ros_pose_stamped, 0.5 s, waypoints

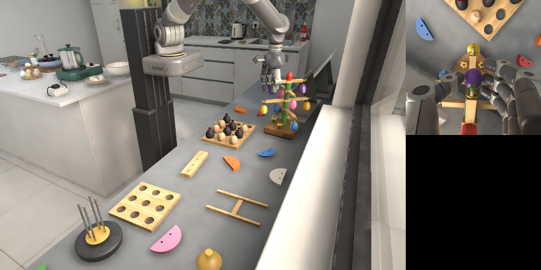R 525 166 1047, 2 -2 -100, -58 81 -2, 32, tips 0 -29 175, 30 26 177, 0 27 178, -30 26 177. Base. Camera 840 -1044 1451, -45 76 -48, 87 49 -3
pose: {position: {x: 0.5250, y: 0.1661, z: 1.0467}, orientation: {x: -0.305, y: 0.952, z: -0.011, w: 0.006}}
gripper: {position: 0.0324}
thumb: {thumb_x: 0.0000, thumb_y: -0.0288, thumb_z: 0.1752}
index: {index_x: 0.0303, index_y: 0.0256, index_z: 0.1775}
middle: {middle_x: 0.0000, middle_y: 0.0269, middle_z: 0.1780}
ring: {ring_x: -0.0303, ring_y: 0.0256, ring_z: 0.1775}
base: {forward: 0.0000, left: 0.0000, turn_left: 0.000}

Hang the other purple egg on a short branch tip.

pose: {position: {x: 0.5283, y: 0.1672, z: 1.0437}, orientation: {x: -0.306, y: 0.952, z: -0.011, w: 0.007}}
gripper: {position: 0.0180}
thumb: {thumb_x: 0.0000, thumb_y: -0.0263, thumb_z: 0.1746}
index: {index_x: 0.0303, index_y: 0.0260, index_z: 0.1779}
middle: {middle_x: 0.0000, middle_y: 0.0241, middle_z: 0.1771}
ring: {ring_x: -0.0303, ring_y: 0.0260, ring_z: 0.1779}
base: {forward: -0.0001, left: 0.0000, turn_left: 0.000}
